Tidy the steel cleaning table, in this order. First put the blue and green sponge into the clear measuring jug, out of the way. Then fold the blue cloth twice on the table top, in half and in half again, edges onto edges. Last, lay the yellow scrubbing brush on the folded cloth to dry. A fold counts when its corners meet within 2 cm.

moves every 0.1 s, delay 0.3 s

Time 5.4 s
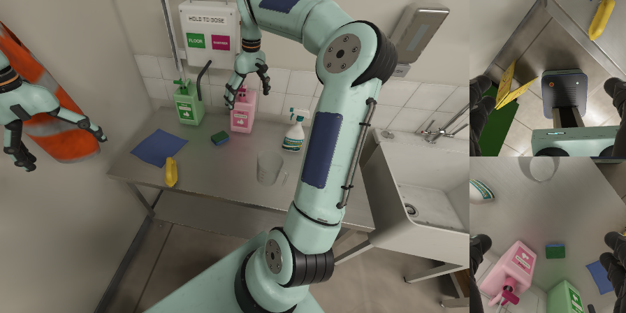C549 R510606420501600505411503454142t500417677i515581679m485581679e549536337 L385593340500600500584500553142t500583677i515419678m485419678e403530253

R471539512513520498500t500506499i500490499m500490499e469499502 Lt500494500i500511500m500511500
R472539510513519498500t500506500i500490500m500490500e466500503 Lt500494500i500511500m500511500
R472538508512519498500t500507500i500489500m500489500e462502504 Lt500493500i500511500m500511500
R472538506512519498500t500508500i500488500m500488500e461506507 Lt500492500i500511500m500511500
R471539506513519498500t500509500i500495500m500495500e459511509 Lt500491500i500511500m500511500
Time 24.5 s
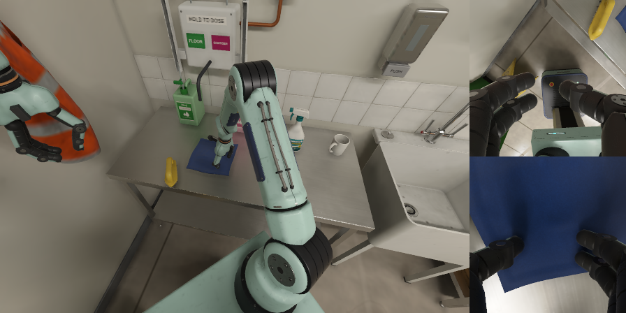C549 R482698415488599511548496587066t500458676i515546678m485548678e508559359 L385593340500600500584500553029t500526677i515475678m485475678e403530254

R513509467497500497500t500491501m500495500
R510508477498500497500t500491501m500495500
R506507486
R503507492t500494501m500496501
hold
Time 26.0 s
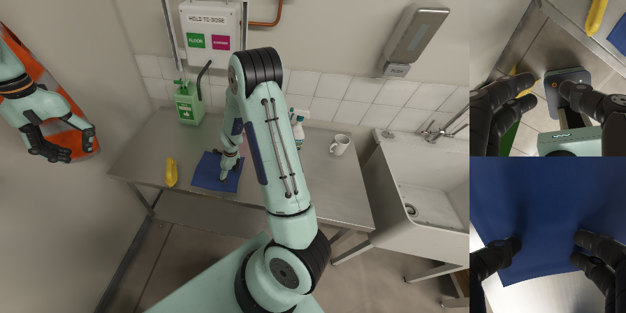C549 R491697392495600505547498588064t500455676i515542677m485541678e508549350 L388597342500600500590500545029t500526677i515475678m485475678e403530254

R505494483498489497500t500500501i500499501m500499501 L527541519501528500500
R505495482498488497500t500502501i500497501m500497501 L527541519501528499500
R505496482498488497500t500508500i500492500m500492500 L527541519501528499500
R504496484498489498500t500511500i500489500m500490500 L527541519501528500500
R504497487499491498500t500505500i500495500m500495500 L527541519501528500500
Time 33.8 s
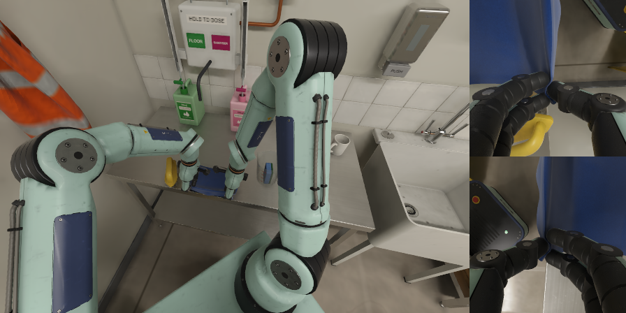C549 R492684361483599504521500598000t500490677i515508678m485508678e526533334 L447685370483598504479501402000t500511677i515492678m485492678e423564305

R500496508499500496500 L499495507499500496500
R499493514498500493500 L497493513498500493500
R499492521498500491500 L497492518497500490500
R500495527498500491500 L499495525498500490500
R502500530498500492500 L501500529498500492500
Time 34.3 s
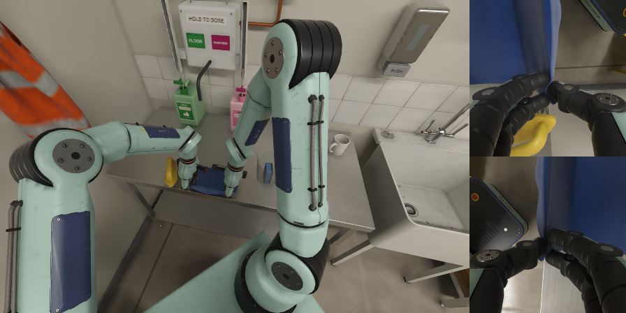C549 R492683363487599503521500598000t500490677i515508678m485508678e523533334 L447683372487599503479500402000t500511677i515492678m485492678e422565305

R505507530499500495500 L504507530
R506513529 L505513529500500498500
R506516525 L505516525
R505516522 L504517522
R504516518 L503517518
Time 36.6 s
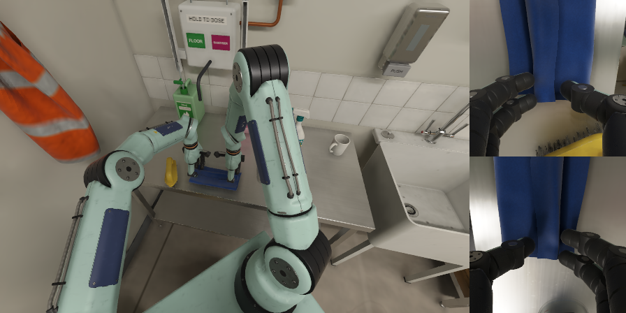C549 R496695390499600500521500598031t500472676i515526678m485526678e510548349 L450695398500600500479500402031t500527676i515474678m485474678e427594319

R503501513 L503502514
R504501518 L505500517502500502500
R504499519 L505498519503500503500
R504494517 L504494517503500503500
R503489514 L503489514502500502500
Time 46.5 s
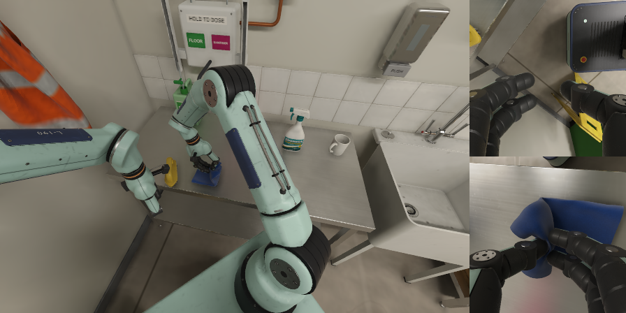C549 R467685394531595494407532516000t500489675i515510676m485510676e494558352 L430648329500600500554500416031t500527676i515474678m485474678e404531259

R491512502500500497500t500508496i500495498m500495498
R494507501500500498500t500495500i500507501m500507501
R497503501t500485502i500515502m500515502
Rt500484502i500516502m500516502
Rm500512501
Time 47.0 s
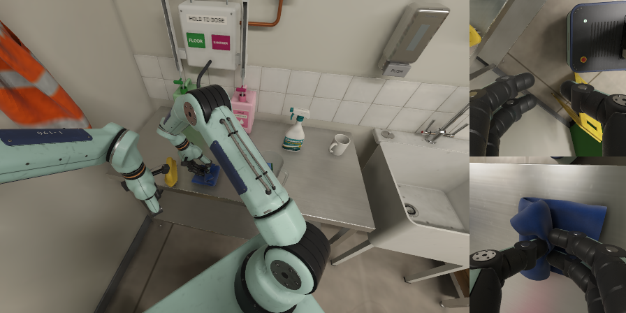C549 R460693395541591492410542516000t500488675i515510676m485510676e481571354 L430648329500600500554500416031t500527676i515474678m485474678e404531259

Rt500495500i500505500m500505500
Rt500499500i500501500
hold
hold
hold
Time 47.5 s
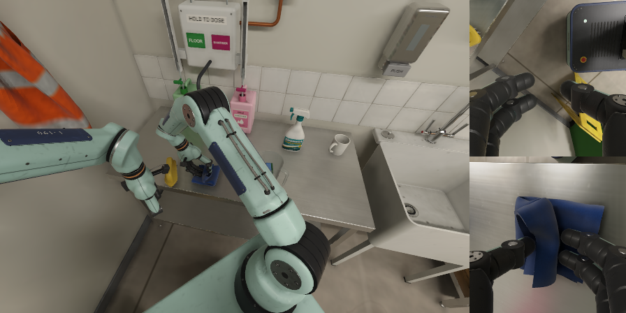C549 R459693395541591492411542516031t500472677i515526678m485526678e479573354 L430648329500600500554500416031t500527676i515474678m485474678e404531259

R499499500
R498497500t500498500i500502500m500502500
R496494501t500495500i500505500m500505500
R494489501t500491500i500509500m500509500
R490484502500500503500t500492500m500508500
R487481503501500506500
R485479504502501510500
R484479504503501514500
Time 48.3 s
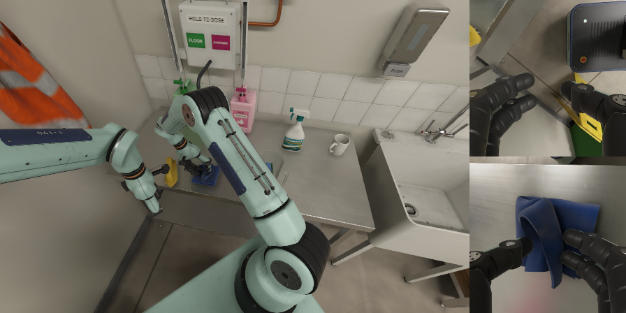C549 R458692396541591492411542516037t500470677i515529678m485529678e479572353 L430648329500600500554500416031t500527676i515474678m485474678e404531259

R485481504503501515500
R488484503502501513500
R491489503501501510500
R494493502501501507500
R497496501
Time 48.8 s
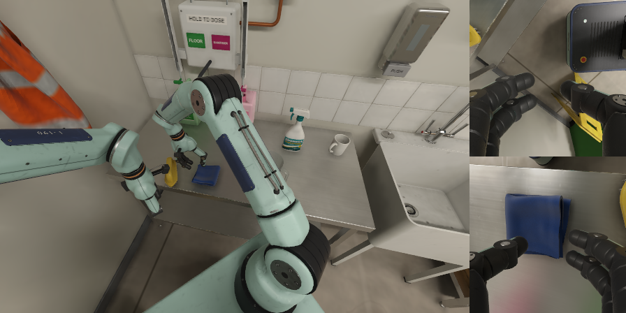C549 R450682398526597496405526518050t500463677i515535678m485535678e488562352 L430648329500600500554500416031t500527676i515474678m485474678e404531259

hold
hold
hold
R496497499500498501500
R490493498500495502500
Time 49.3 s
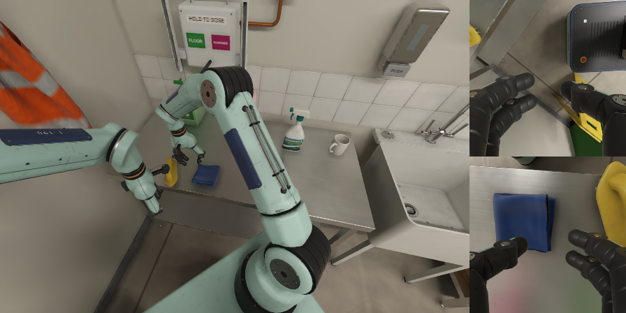C549 R446677399513599497403513519050t500463677i515535678m485535678e493558352 L430648329500600500554500416031t500527676i515474678m485474678e404531259

R481487498500491503500
R471485497500488504500
R461487496500485505500
R456491494500484505500
R457496495500484505500
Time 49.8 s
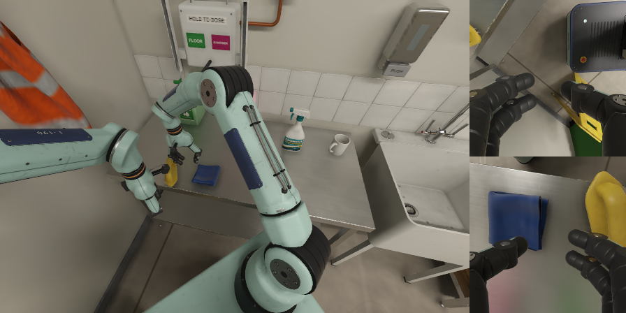C549 R441673398510600498401510510050t500463677i515535678m485535678e493558351 L430648329500600500554500416031t500527676i515474678m485474678e404531259

R462501496500486505500
R473503498500490504500
R483503498500494503500
R492501499
hold
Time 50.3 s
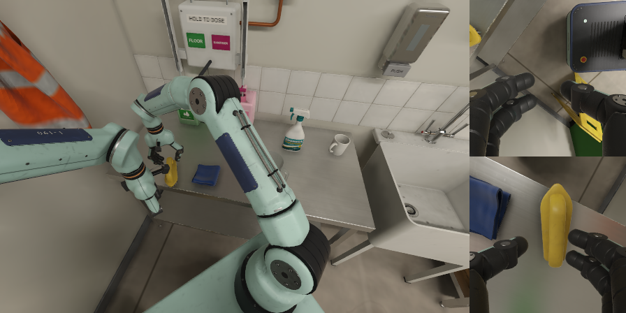C549 R421671396502600499401502485050t500463677i515535678m485535678e486563351 L430648329500600500554500416031t500527676i515474678m485474678e404531259

hold
R500500500
hold
R501502500t500501500i500499500m500499500
R502505499
R502510499501500500500
R503515498
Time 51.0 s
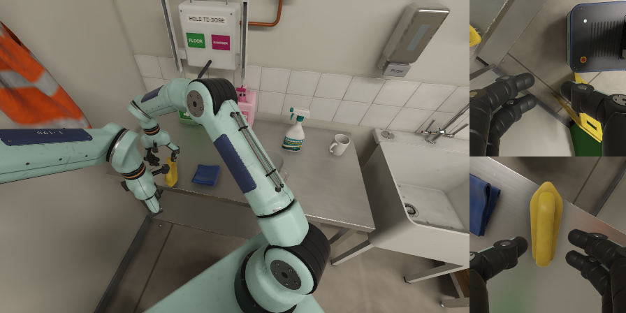C549 R416671395500600499402500480050t500463677i515535678m485535678e484565351 L430648329500600500554500416031t500527676i515474678m485474678e404531259

R503518498
R502520499
R501518500500501500500t500503500i500496500m500497500
R501514499t500507500i500493500m500493500
R500508499t500510500i500490500m500490500
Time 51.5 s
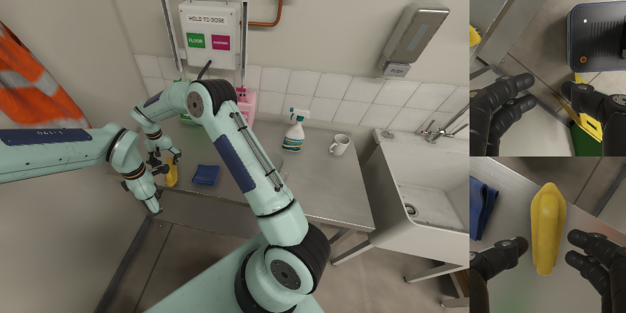C549 R418677395500600500402500480048t500464677i515534678m485535678e483566352 L430648329500600500554500416031t500527676i515474678m485474678e404531259

R500503500t500511500i500489500m500489500
Rt500511500i500488500m500488500
R500500500t500502499i500498499m500498499
Rt500505498i500496498m500497499
Rt500509496i500494497m500494497
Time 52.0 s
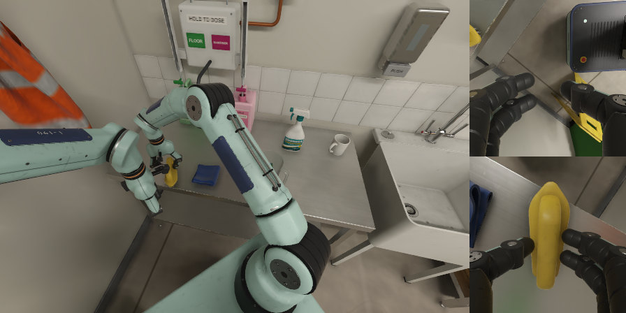C549 R418684395500600500402500481030t500473677i515525678m485526678e482569353 L430648329500600500554500416031t500527676i515474678m485474678e404531259

Rt500511496i500492497m500492497
Ri500492498
Rt500510497
Ri500492498
hold
hold
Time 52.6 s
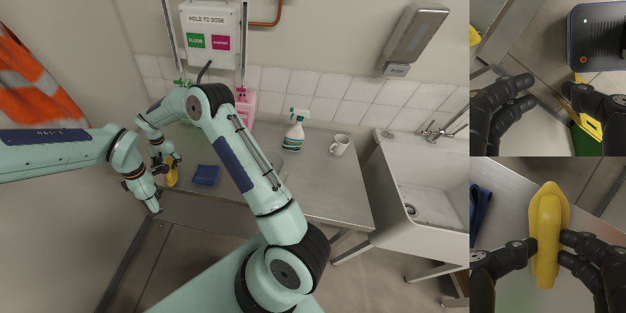C549 R418684395500600500402500481021t500478676i515521677m485522677e482569353 L430648329500600500554500416031t500527676i515474678m485474678e404531259

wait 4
R500496500
R501491500
R504485500500501500500
R509481500500502500500
R519481500500505500500
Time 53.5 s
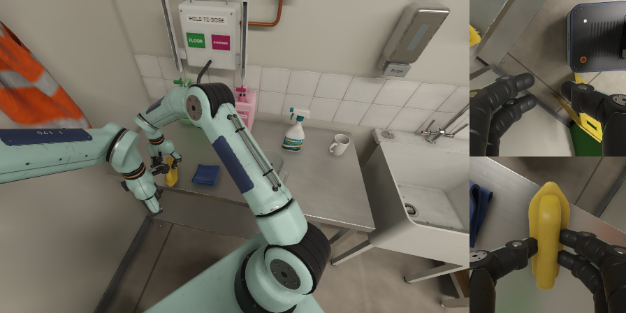C549 R418684394500600500402500481021t500478676i515521678m485522677e482569353 L430648329500600500554500416031t500527676i515474678m485474678e404531259

R530483501500508500500
R542487501500511500500
R550491502499513500500
R553494502499514500500
R552494502500514499500
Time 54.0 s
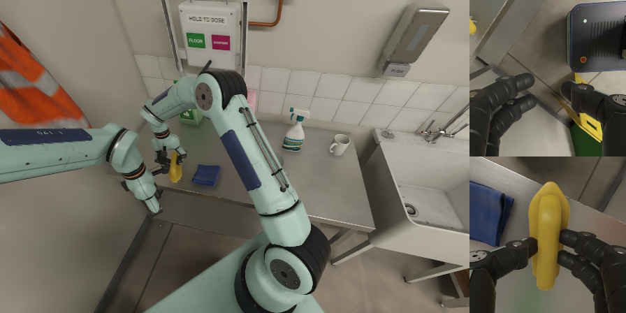C549 R428674395500600501401500490021t500478676i515521678m485522677e489560351 L430648329500600500554500416031t500527676i515474678m485474678e404531259

R547494501500513499500
R540495501500511499500
R529497501499508499500
R518498501499505500500
R508499500
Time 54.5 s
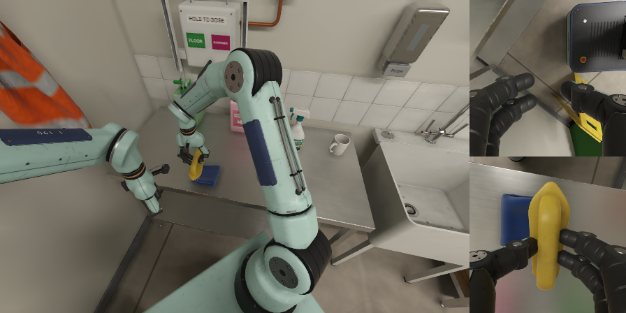C549 R454671396500600501401500514021t500478676i515521678m485522677e506549349 L430648329500600500554500416031t500527676i515474678m485474678e404531259

hold
hold
hold
R500501500
R500504500
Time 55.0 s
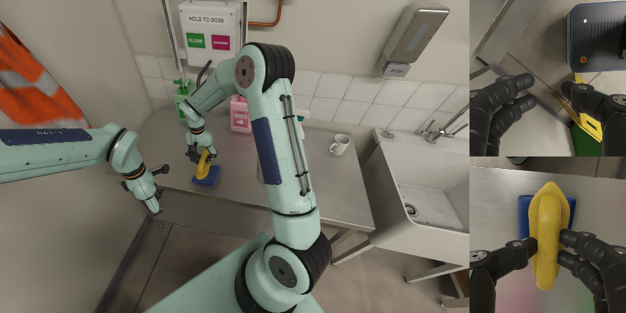C549 R461671396500600500402500520021t500478676i515521678m485522677e512546348 L430648329500600500554500416031t500527676i515474678m485474678e404531259

R500508500
R500511500
R501512500
R501512499
R500510499
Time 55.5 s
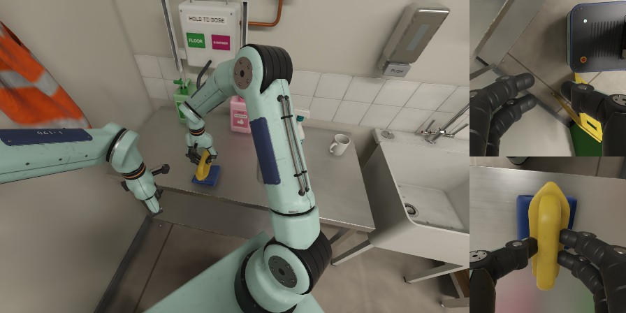C549 R460672396500600500402500520021t500478676i515521678m485522677e511547349 L430648329500600500554500416031t500527676i515474678m485474678e404531259

R500508500
R500505500
R500503500
hold
hold
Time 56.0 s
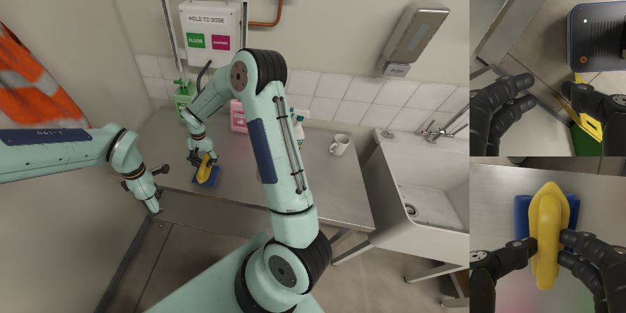C549 R461678396500600500402500520021t500478676i515521678m485522677e509550351 L430648329500600500554500416031t500527676i515474678m485474678e404531259

hold
Rt500505498i500496499m500496499
Rt500500499i500499500m500499500
Rt500499500i500501500m500501500
hold
R500501500t500499500i500502500m500502500
hold
Rt500495500i500505500m500505500
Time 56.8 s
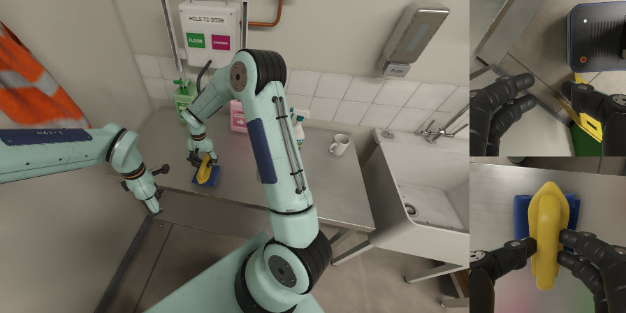C549 R461679396500600500402500520024t500476676i515522678m485522677e509550351 L430648329500600500554500416031t500527676i515474678m485474678e404531259

Rt500491500i500509500m500509500
Rt500490500i500510500m500510500
hold
hold
hold
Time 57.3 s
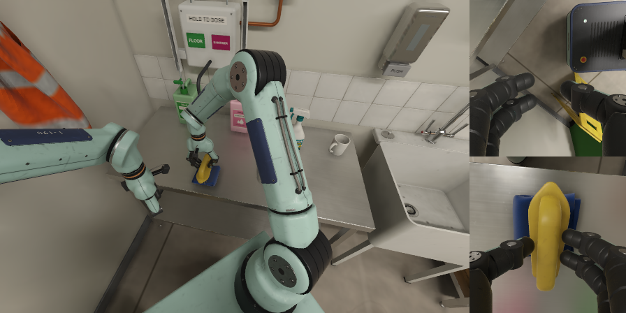C549 R461679396500600500402500520037t500470676i515529678m485529678e509550351 L430648329500600500554500416031t500527676i515474678m485474678e404531259

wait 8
R500498500
R500496500
R500491500
R500484499
R501477497
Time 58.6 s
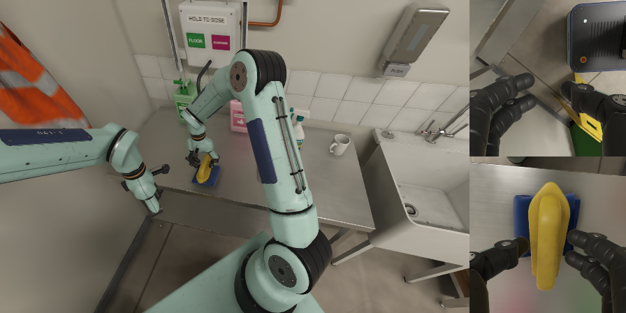C549 R461679396500600500402500520047t500465676i515534678m485534678e509550351 L430648329500600500554500416031t500527676i515474678m485474678e404531259

R504474493
R509473486
R514473477
R519474469
R523476464
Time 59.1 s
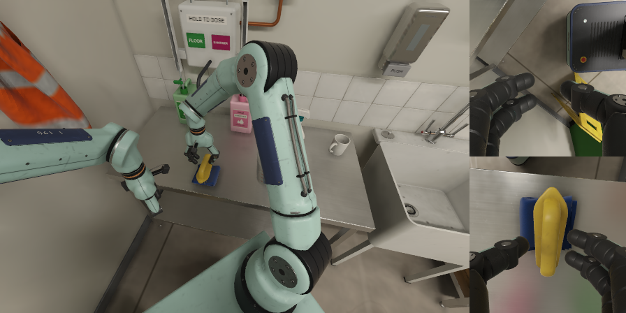C549 R461670394500600500402500520047t500465676i515534678m485534678e513545347 L430648329500600500554500416031t500527676i515474678m485474678e404531259

R523478464
R521480467
R516485474
R511490482
R506495490
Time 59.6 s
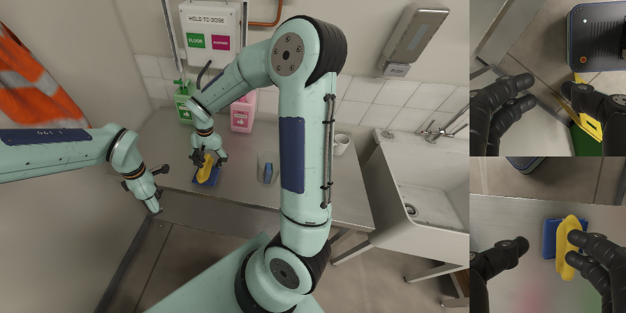C549 R472656377499600501402499520047t500465676i515534678m485534678e526533334 L430648329500600500554500416031t500527676i515474678m485474678e404531259

hold
hold
R500500500
hold
hold
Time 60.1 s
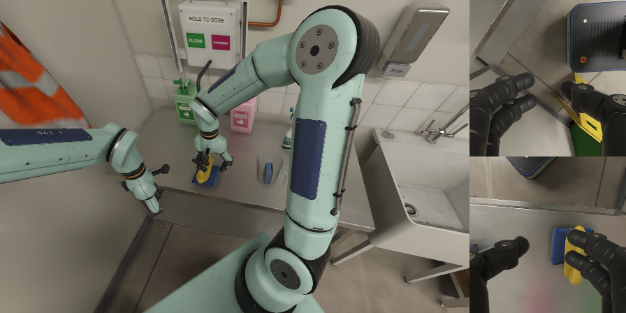C549 R477652370500600500402500520047t500465676i515534678m485534678e533529327 L430648329500600500554500416031t500527676i515474678m485474678e404531259

hold
hold
hold
hold
hold
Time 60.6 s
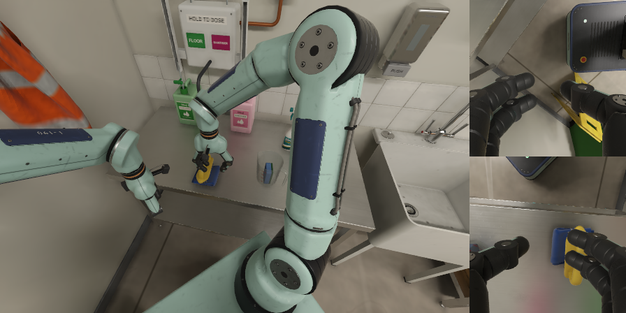C549 R477652370500600500402500520047t500465676i515534678m485534678e533529327 L430648329500600500554500416031t500527676i515474678m485474678e404531259

hold
hold
hold
hold
hold
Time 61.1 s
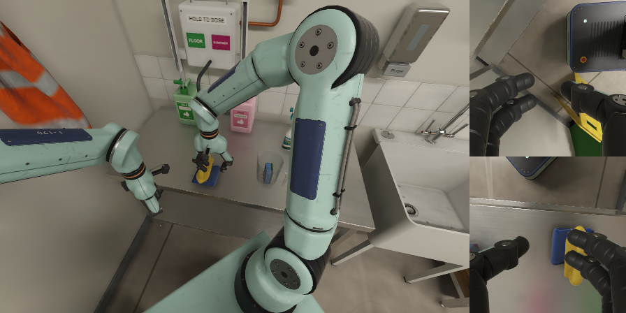C549 R477652370500600500402500520047t500465676i515534678m485534678e533529327 L430648329500600500554500416031t500527676i515474678m485474678e404531259

done
